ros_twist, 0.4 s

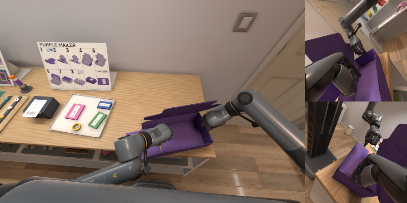R 409 -244 916, 1 0 -100, -26 97 0, 0, tips 15 44 123, 24 51 124, 6 50 124, -13 52 121. L 342 -45 934, 27 -30 -91, -54 74 -40, 0, tips 23 -44 81, 23 -47 124, 6 -44 75, -13 -40 67. Base. Camera 121 7 1504, 59 4 -81, 8 -100 0

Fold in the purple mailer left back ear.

right_twist: {linear: {x: 0.000, y: 0.000, z: 0.000}, angular: {x: 0.00, y: 0.00, z: 0.00}}
right_gripper: {position: 0.000}
right_thumb: {thumb_x: 0.000, thumb_y: 0.009, thumb_z: -0.005}
right_index: {index_x: 0.000, index_y: -0.005, index_z: -0.003}
right_middle: {middle_x: 0.000, middle_y: -0.005, middle_z: -0.003}
right_ring: {ring_x: 0.000, ring_y: 0.000, ring_z: 0.000}
left_twist: {linear: {x: 0.118, y: 0.009, z: 0.014}, angular: {x: 0.00, y: 0.00, z: 0.02}}
left_gripper: {position: 0.000}
left_thumb: {thumb_x: 0.000, thumb_y: 0.000, thumb_z: 0.000}
left_index: {index_x: 0.000, index_y: 0.000, index_z: 0.000}
left_middle: {middle_x: 0.000, middle_y: 0.000, middle_z: 0.000}
left_ring: {ring_x: 0.000, ring_y: 0.000, ring_z: 0.000}
cmd_vel: {linear: {x: 0.000, y: 0.000}, angular: {z: 0.000}}
